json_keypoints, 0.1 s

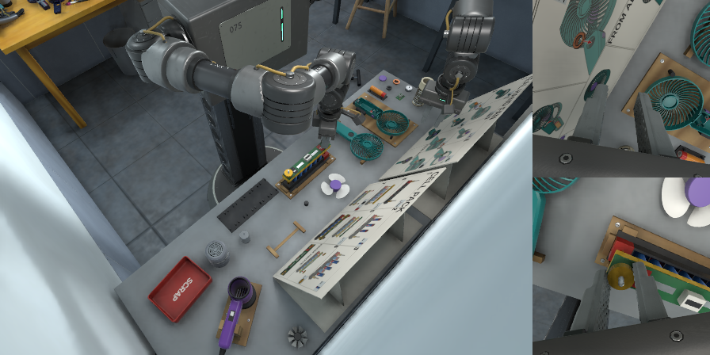R 349 74 95, 0 -1 -100, 69 -73 0, 24. L 513 339 142, 0 0 -100, -92 -39 0, 28. Base. Camera 783 -410 924, -45 27 -85, 59 80 -6
{"right": {"points": [348.5, 74.8, 214.7, 333.3, 90.3, 94.6, 363.7, 58.0, 94.8]}, "left": {"points": [513.2, 339.2, 261.6, 491.5, 329.6, 141.6, 535.4, 348.1, 141.6]}, "base": [0.0, 0.0, 0.000]}

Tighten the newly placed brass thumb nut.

{"right": {"points": [349.1, 74.9, 213.6, 344.3, 94.5, 93.5, 353.1, 54.1, 93.7]}, "left": {"points": [513.2, 339.5, 261.3, 491.5, 329.8, 141.3, 535.4, 348.3, 141.3]}}
